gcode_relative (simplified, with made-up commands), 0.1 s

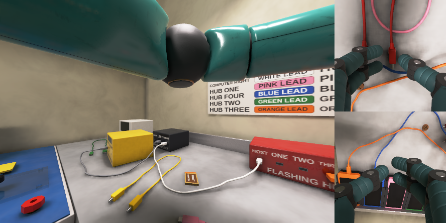R 339 -420 233, 0 0 -100, 18 98 0, 4, tips 0 -11 146, 12 10 147, -12 10 147. L 381 -216 43, 0 0 -100, 99 12 0, 19, tips 0 19 145, 12 -17 146, -12 -17 146. Base. Head 22 0. Camera 182 34 185, 93 37 0, 37 -93 0

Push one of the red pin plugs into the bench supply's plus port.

T1 G91 G1 X0.0 Y0.0 Z0.0 A0.0 B0.0 C0.0 S4.2
T2 G91 G1 X-0.5 Y-0.2 Z-2.6 A0.0 B0.0 C0.0 S19.7
